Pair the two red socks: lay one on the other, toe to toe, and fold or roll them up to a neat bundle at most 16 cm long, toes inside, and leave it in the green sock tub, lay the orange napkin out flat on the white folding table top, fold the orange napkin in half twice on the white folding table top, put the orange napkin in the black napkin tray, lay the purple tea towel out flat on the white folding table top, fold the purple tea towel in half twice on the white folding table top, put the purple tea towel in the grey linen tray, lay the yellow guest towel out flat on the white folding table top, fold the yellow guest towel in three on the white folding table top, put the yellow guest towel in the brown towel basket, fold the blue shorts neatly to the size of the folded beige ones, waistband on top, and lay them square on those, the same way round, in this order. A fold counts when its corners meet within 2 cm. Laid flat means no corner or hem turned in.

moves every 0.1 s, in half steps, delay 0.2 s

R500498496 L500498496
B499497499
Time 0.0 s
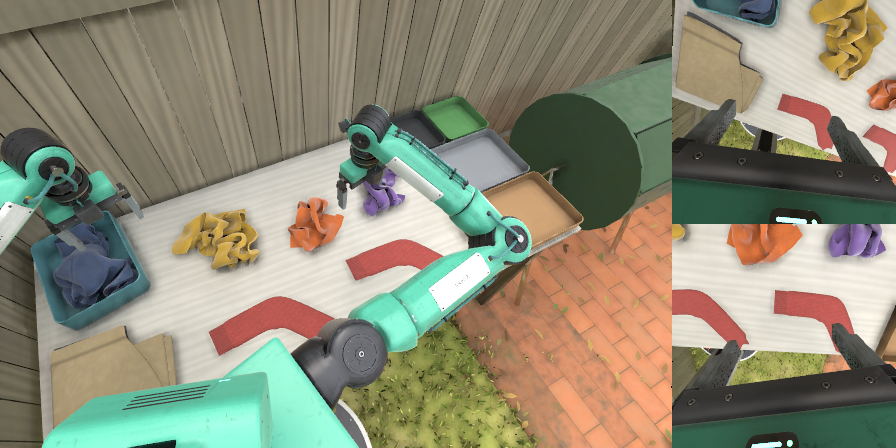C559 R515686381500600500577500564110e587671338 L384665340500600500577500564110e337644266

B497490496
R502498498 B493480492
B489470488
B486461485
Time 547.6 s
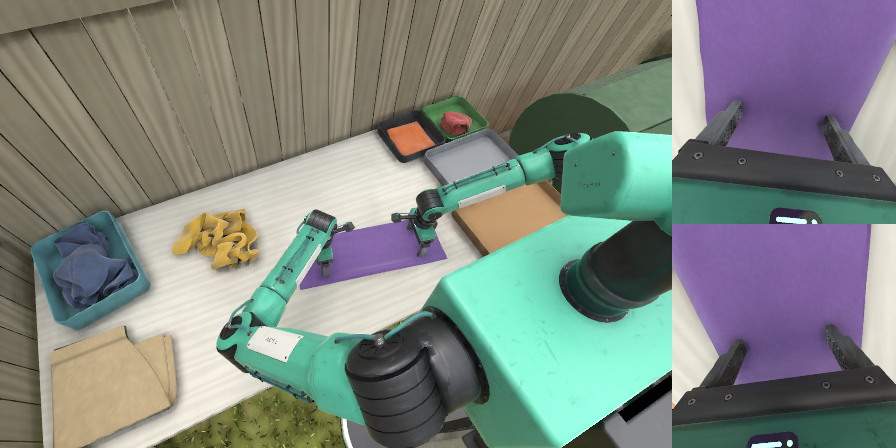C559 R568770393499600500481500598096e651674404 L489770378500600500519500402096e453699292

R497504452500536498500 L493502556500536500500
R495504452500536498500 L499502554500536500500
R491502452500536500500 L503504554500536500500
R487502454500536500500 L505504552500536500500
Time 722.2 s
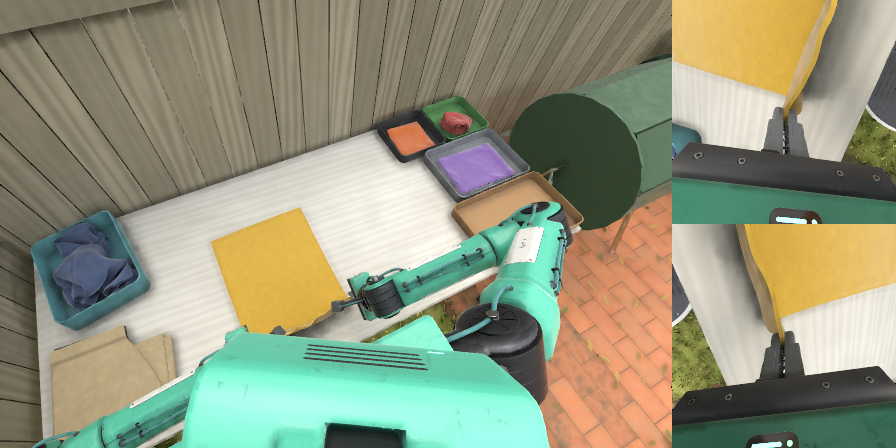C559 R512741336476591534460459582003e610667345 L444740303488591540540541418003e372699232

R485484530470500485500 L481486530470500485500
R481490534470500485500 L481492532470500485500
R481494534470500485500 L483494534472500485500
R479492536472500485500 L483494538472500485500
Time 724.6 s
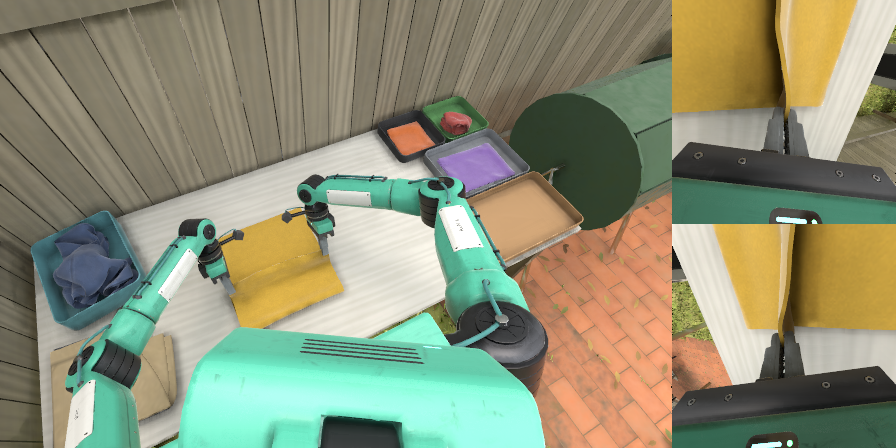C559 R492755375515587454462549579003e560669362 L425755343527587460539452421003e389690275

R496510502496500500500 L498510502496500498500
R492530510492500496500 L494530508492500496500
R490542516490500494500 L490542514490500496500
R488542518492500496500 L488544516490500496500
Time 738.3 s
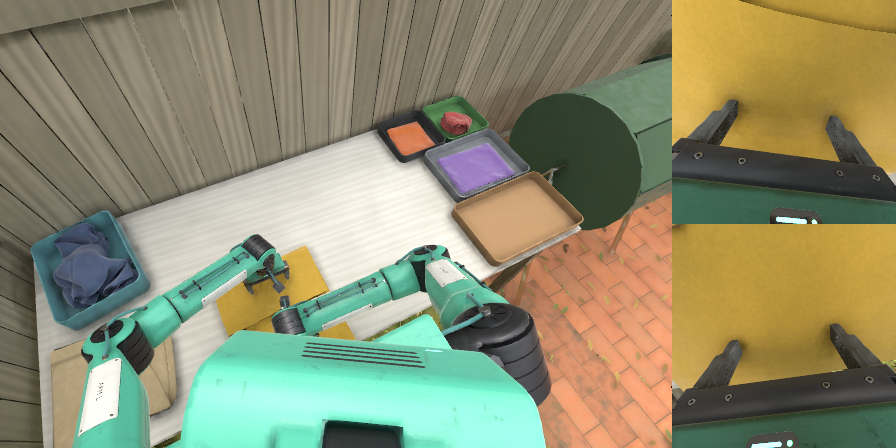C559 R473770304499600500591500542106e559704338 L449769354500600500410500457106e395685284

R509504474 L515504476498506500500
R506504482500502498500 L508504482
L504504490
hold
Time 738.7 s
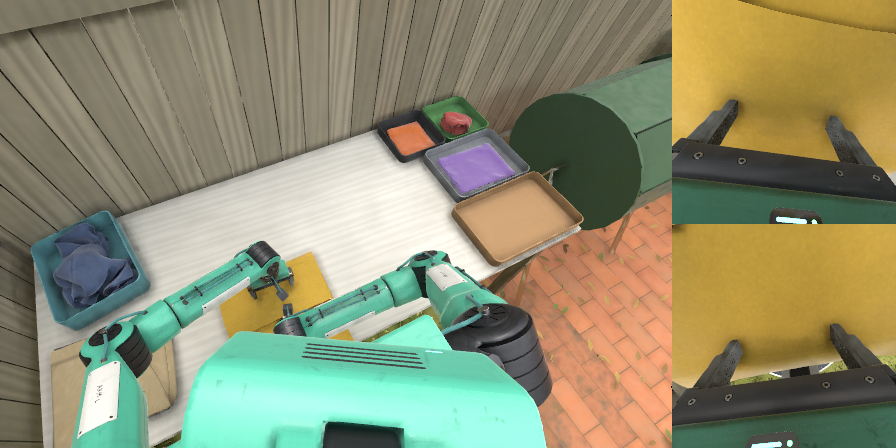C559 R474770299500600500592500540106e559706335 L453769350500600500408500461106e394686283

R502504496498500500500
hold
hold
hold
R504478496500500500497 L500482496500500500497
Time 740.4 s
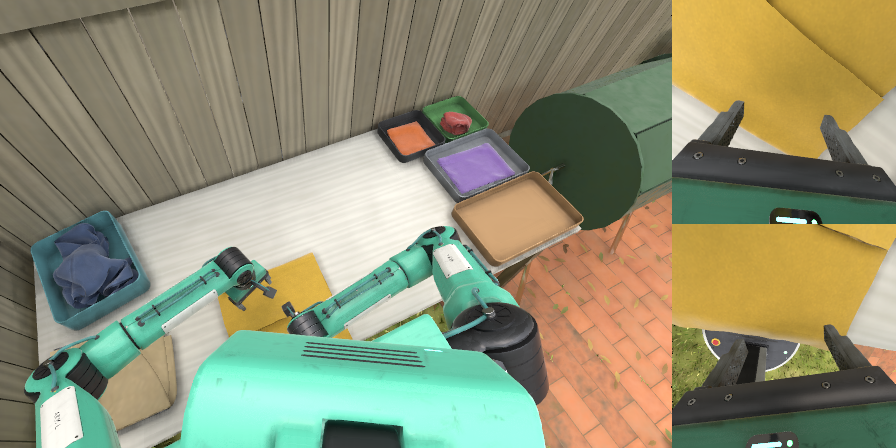C559 R488755302504600508563491577092e564695346 L442755339507600507438510422092e377684269

R532490509512468494496 L485492458510468492496
R534490509514468494500 L487492456512468492500
R534490509514468494497 L487492452514470494497
R534494509516468494500 L489494450514470494500
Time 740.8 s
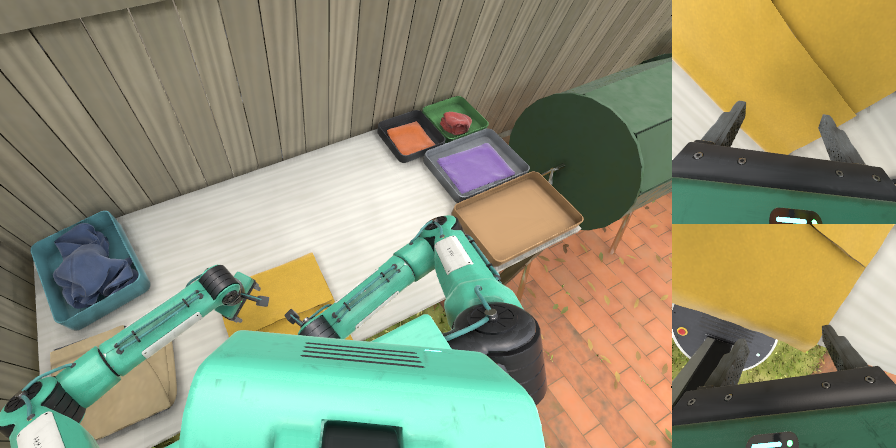C559 R495752304505598518543482589088e565690350 L438753331510598516458519411088e370686257

R532494511516468494500 L491496448516468494500
R524496509514474496500 L495496456514474496500
R518496508512482498500 L497496464510482496500
R514498506510484498500 L497496472510484498500
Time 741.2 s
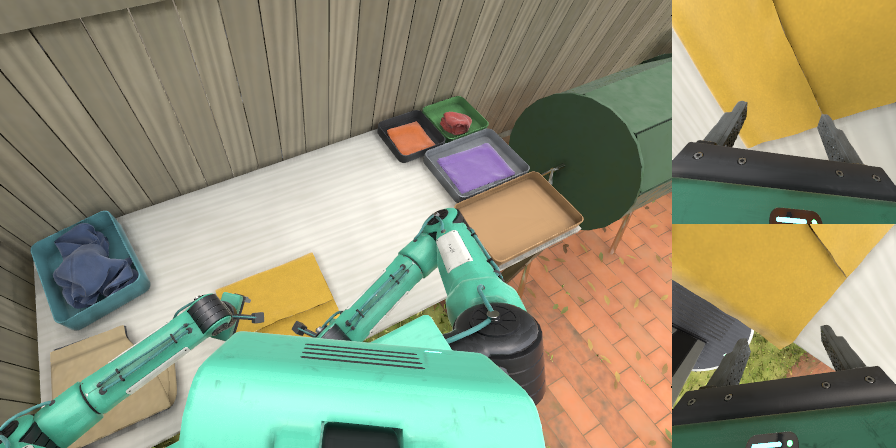C559 R501751306503595530520470593085e566686352 L435752321509595529480530407085e365689242

R514498504510484498497e498486510 L499498472510484498497
R514500504510484500507e498486510 L501498468510484498507
R512500506510484500500 L501498466510486500500
R510500506510484500500 L501500466510486500500
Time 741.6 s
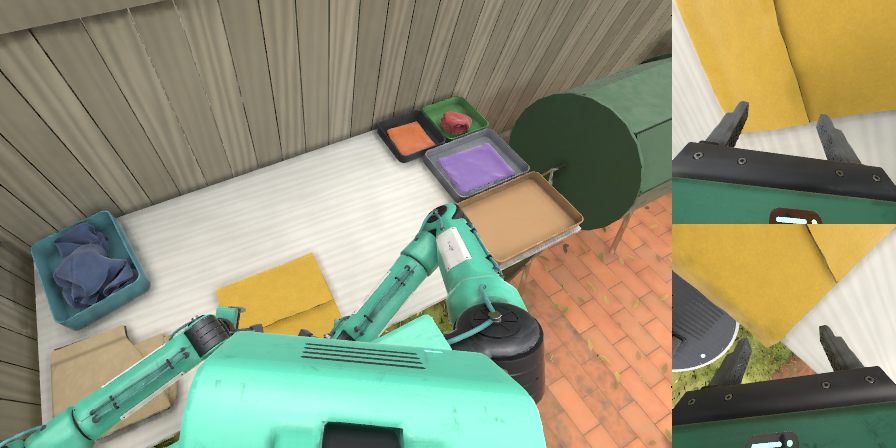C559 R504751308500593537508463592082e566684354 L435751315507593537492537408082e364690232

R510498506510484500500 L501498468510484500500
R510498506512484500500 L505498468512484500500
R510498506512484502496 L505498468512484500496
R510500506512484502500 L507498466512484500500
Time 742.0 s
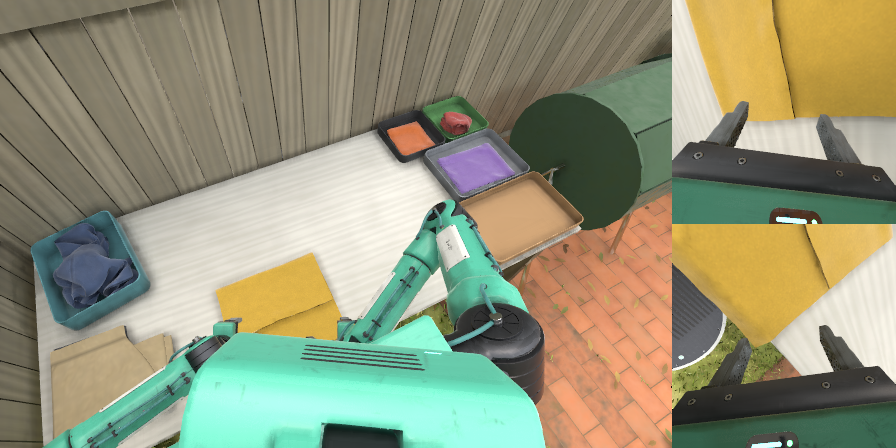C559 R506751310495590544497456590082e566682355 L435751308503590544503544410082e364692223

R510500506512484502500 L507498466512484500500
R508500506512484502500 L507498464512484500500
R506500504512484502500e512500498 L507500464512484502500
R506500504512484502500e526508491 L509502462512486504500
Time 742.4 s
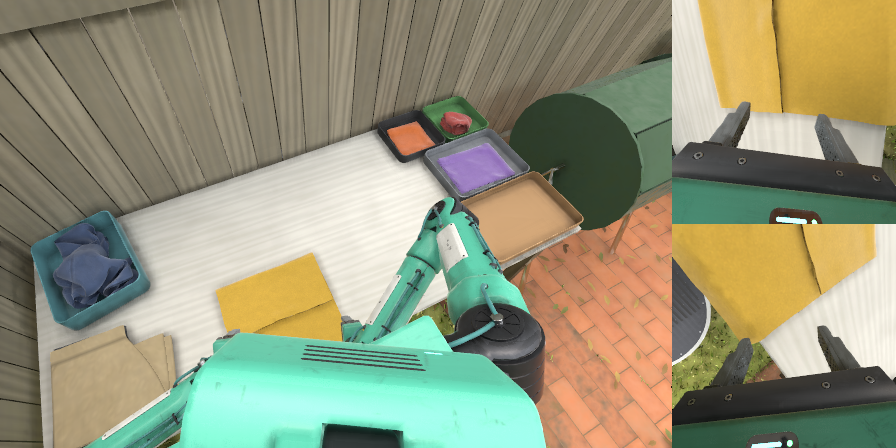C559 R508751311488585551487448585078e567680356 L436751301497585552513552416078e366695215

R508500504512484502497e536512487 L511502462512486502497
R506500504512484504500e540512485 L511500462512484502500
R504502502512484504500e540512483 L513502464512484504500
R504502502512484504500e540510481 L515504464514484504500
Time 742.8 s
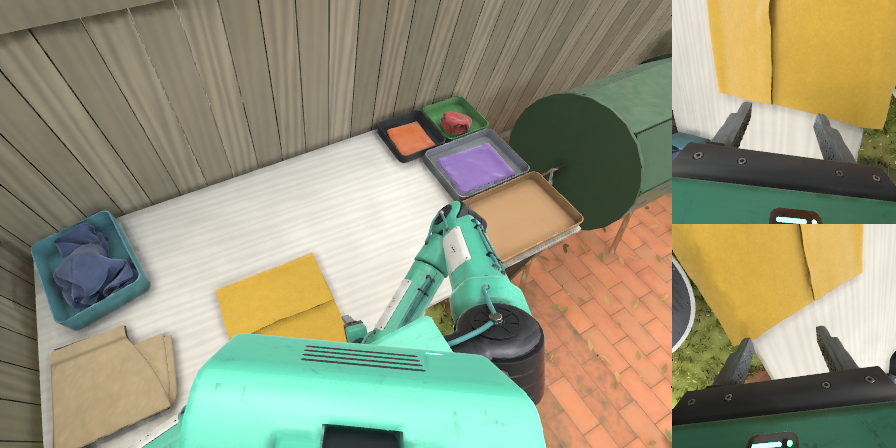C559 R509751313480581556478441578075e572682354 L437751293490580559521559422075e369698206

R504502502514484506496e540510481 L513504462514484504496
R504504500520482508500e541514477 L517504454518482508500
R506506492524482513500e539522469 L521506448524482511500e537522459
R512508478526488513500e535536459 L523506452526490511500
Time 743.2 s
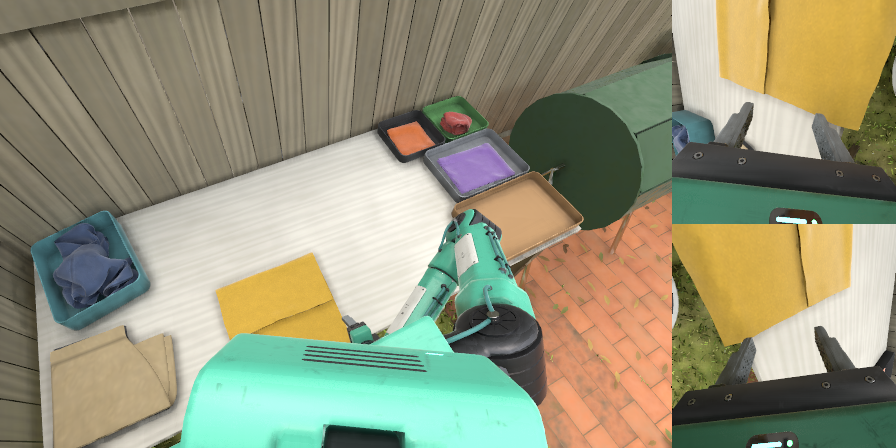C559 R510752313470574560472433568071e580684350 L440752285479574564528568432071e374702199

R517508468526494515496e529548449 L521506458528498513495
R517508464528498515500e525552443 L517508462528500515500
R517508464528500515497e523550440 L517510464528500515500
R517510462528500515500e523548436 L519512464530500513500
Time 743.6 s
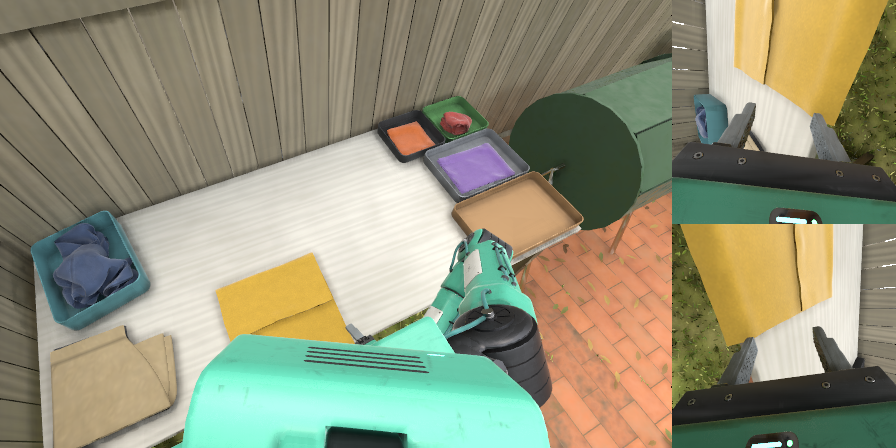C559 R512754309459558570474419552067e587692342 L445753276470558576526582448066e381705190

R517514462528498515500e521544436 L519516464530502513497
R513528472522498510500e523534438 L513530474522502510507
R508546484516500508500e527528439 L508546486514500508500
R506556490512500506500e527526439 L504554494510500506500
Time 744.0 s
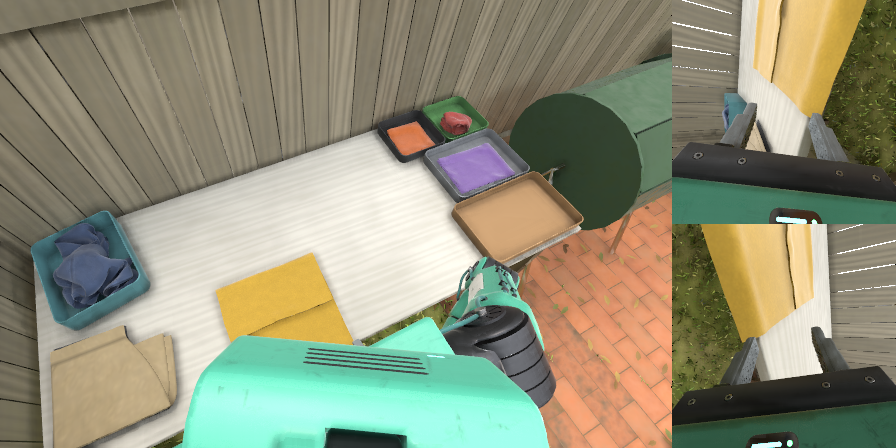C559 R516757301453538580483408534064e592702329 L448757268466538586517593466063e386708185

R504558492510500504496e521526444 L502554494510500504497
R502554498510500504500e503524458 L500554498512500504500
R500546502510500506500 L500548500510500506500
R498528502 L500530502506500504500
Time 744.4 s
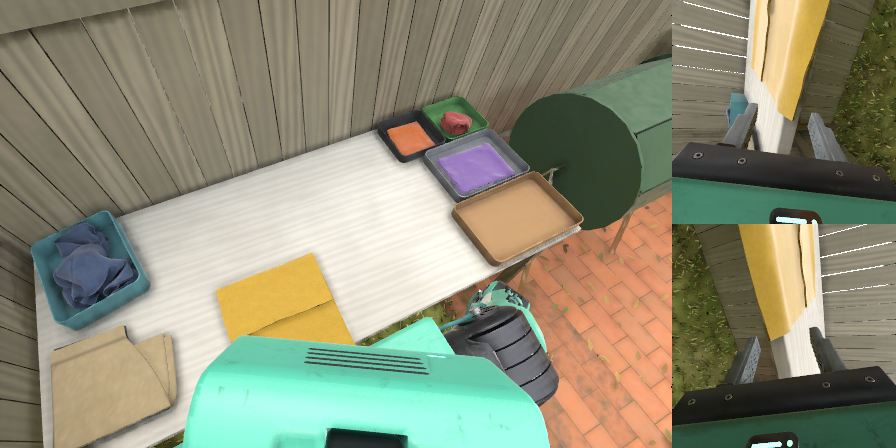C559 R516769300452529583487404526060e597708315 L449768267464528589513596475060e391711186

R500510500502500500500
hold
hold
hold
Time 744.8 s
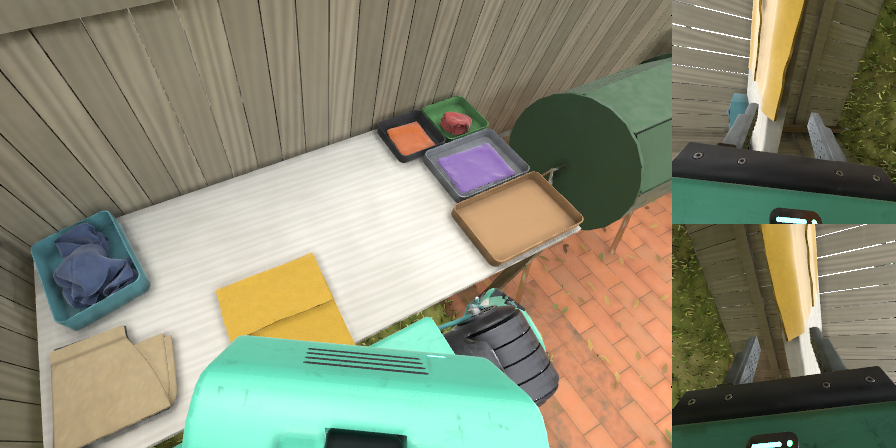C559 R516774300451524584489403522060e596711312 L449774268463524590511597478060e395714188

hold
hold
L500500500
R500502502 L500502500
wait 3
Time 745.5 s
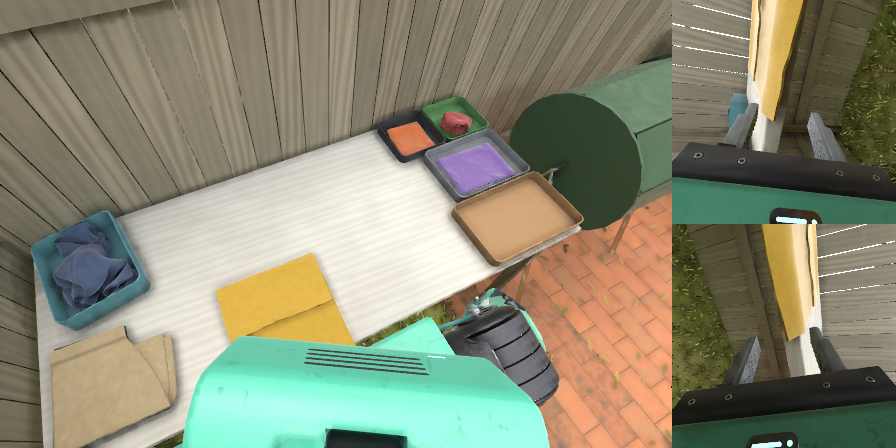C559 R516774301452524584489403522060e596711312 L449774268463524590511597478060e395714188

R488502512504500502503 L490502516504500502503
R475502525508500504489 L477504532508500504489
R475498529510500504500 L477500536510500504500
R483492526512500506487 L485494528512500504485
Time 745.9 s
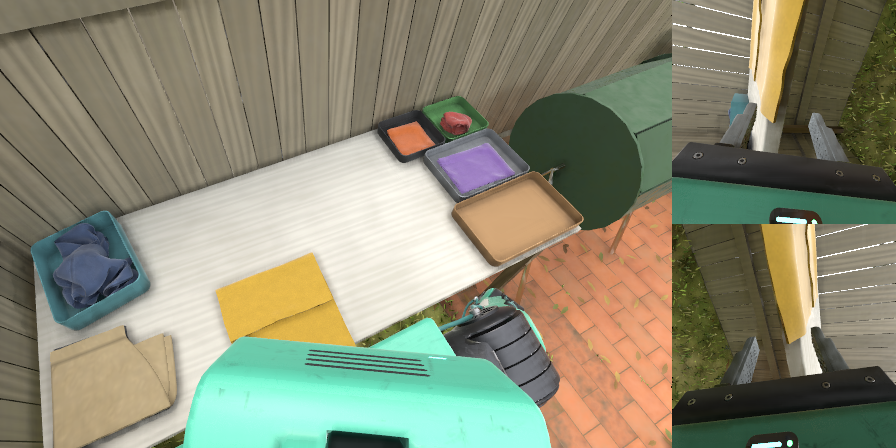C559 R515774302451522584490403520061e595711312 L447774270463522590510598480063e395714189

R494488516514500508500 L494486514514500506500
R500486504516500506490 L498482504516500508490
R502484498510500504500 L500482498
R500484498504500502491 L502484498504500502491
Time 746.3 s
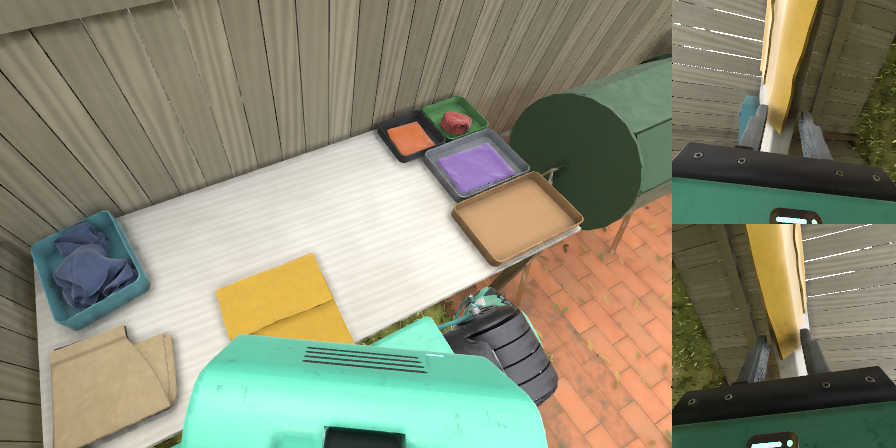C559 R512773307450512586495401511029e592712313 L444773275462512592506599489029e395715192

R500488498 L500488498
R502490496 L500490498
hold
L502496496
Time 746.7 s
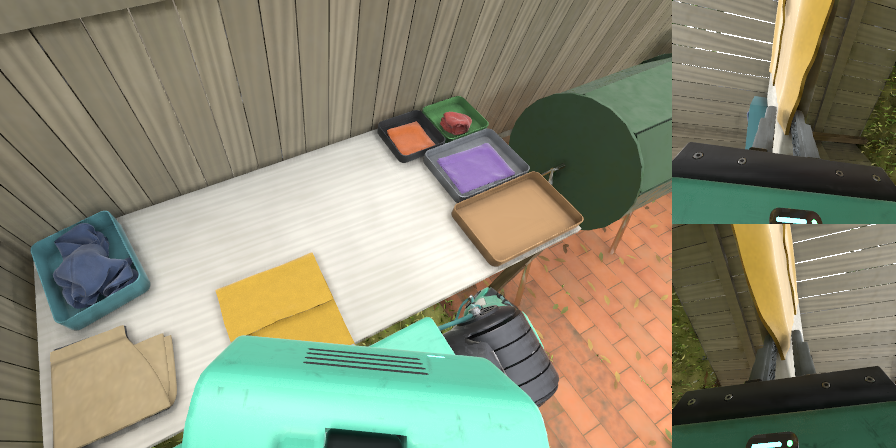C559 R512770307450509586496400508019e592712313 L444770275462509592504600492019e395715192

hold
R500498498500500500491 L500498498500500500491
L500498498
hold
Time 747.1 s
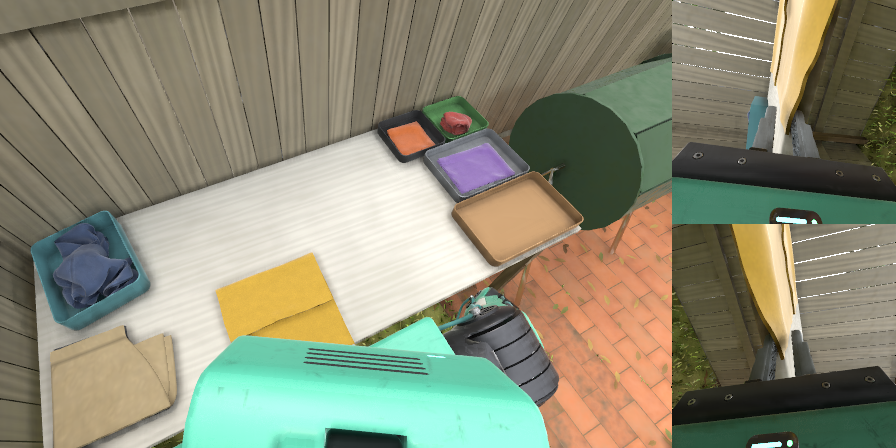C559 R512770307450509586496400508019e593712313 L444769275462509592504600492019e394715191

hold
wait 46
R500500498500500500495 L502502498500500500490
R500504498500500500495 L502506498
R500504498
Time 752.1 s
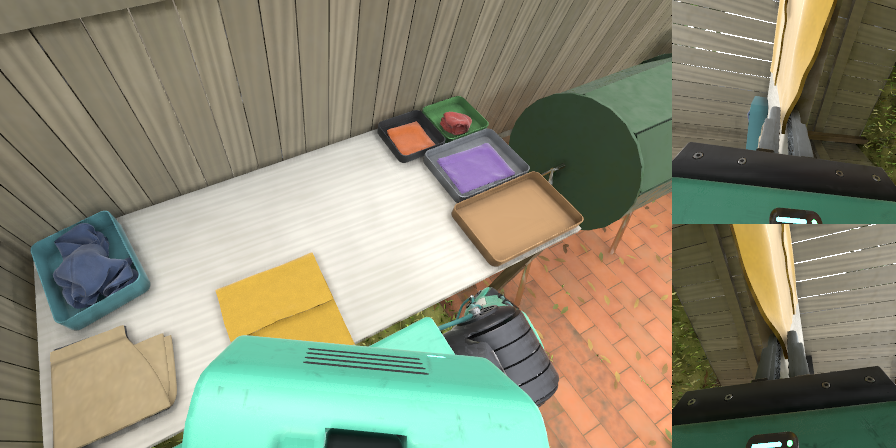C559 R512770307450509586496400508010e593712313 L444769275462509592504600492010e394715191

L500502498
hold
hold
hold
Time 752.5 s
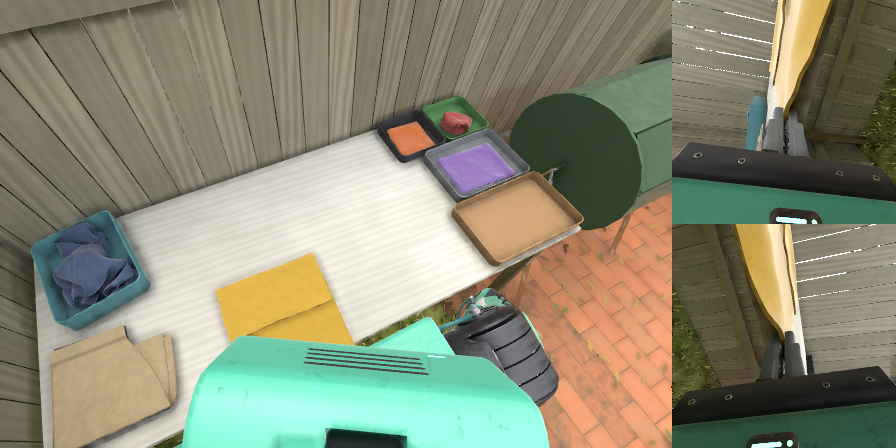C559 R512770307450509586496400508003e592712313 L445770275462509592504600492003e395715191

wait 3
R500488502492498496500 L500486500492500496500
R496476508482498492500 L498474504482500492500e472482495
R494470512478500490500 L494470510478500490500
R492468514478500490500 L492470516478500490500
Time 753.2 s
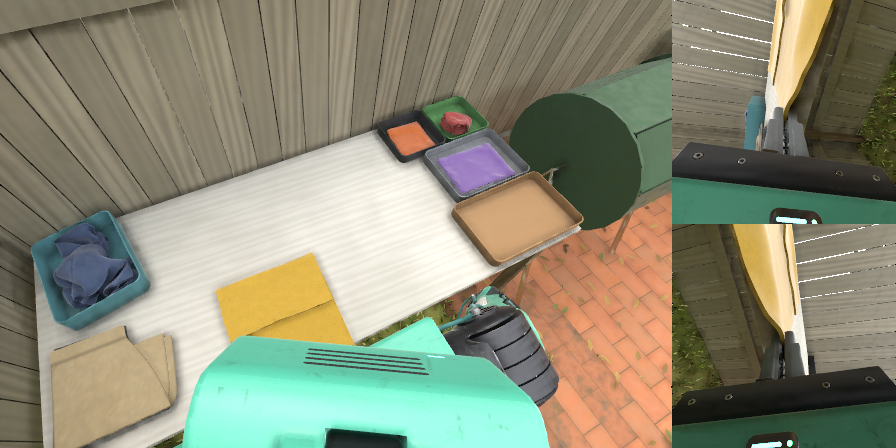C559 R512769307450513586494401512003e593711313 L444769275462513592506599488003e394714191

R492468516480500490500 L492470518480500490500
R494468518480500490500 L492470518480500490500
R492468520476500487500 L490468520476500487500
R487464524470500485500 L490462522470500485500
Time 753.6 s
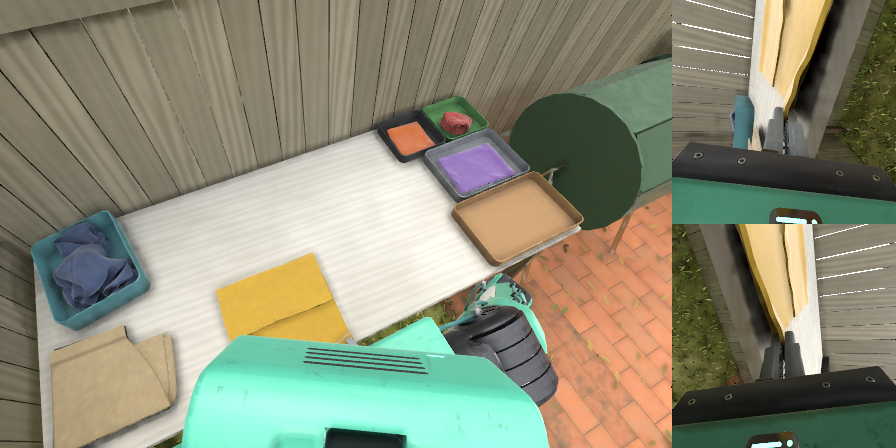C559 R510762310452531582486405528003e598705319 L443763278464530588514595473003e388710190

R485462526468500485500 L487460524468500485500
R487460524468500485500 L487460524468500485500e467482523
R487462524470500485500 L487462524470500485500
R487466524472500485500 L489468524472500485500
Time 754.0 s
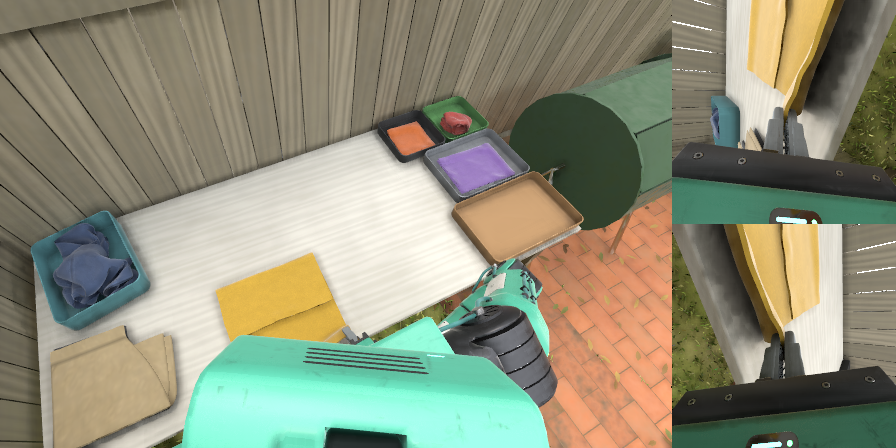C559 R507755316457553573477415547003e602698325 L440755284468552579523585453003e382706191

R487468524472500487500 L487470526472500485500
R487468524472500487500e491466542 L487470526470500485500
R487470526472500485500e487464542 L487470526470500485500
R487470526472500485500e487464538 L487470526472500485500
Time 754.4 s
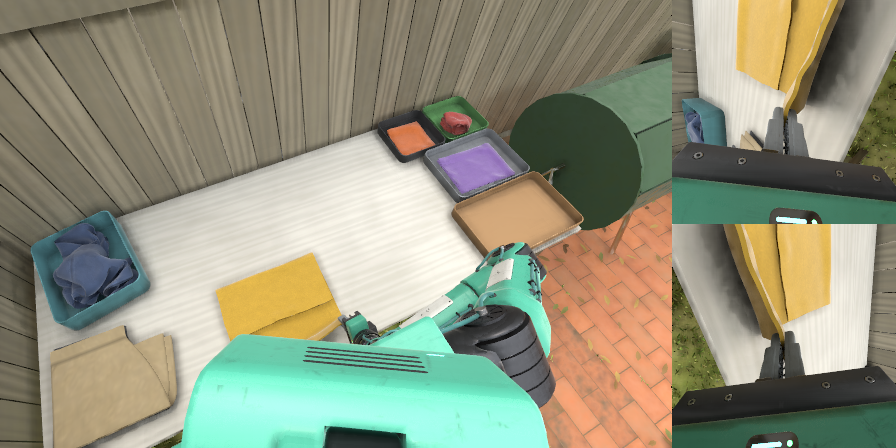C559 R504748321463571560469430564003e603691333 L437748289475571566532571437003e376703198

R487476526470500485500e487464536 L487474526472500485500
R489480526470500485500e485464538 L485478526470500485500
R489482528470500485500 L485480528470500485500
R487482530470500485500 L485482530470500485500
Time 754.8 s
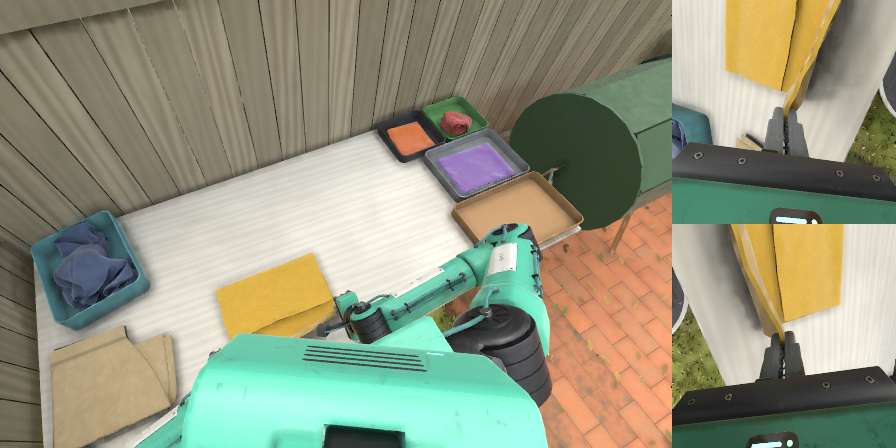C559 R501742327471585543462448577003e601683341 L434742295483585550538552424003e372701208

R485478530470500485500 L485480530468500485500
R485478528470500485500 L485480528468500485500
R483484530470500485500 L487484532470500485500
R481492534470500485500 L485492534472500485500
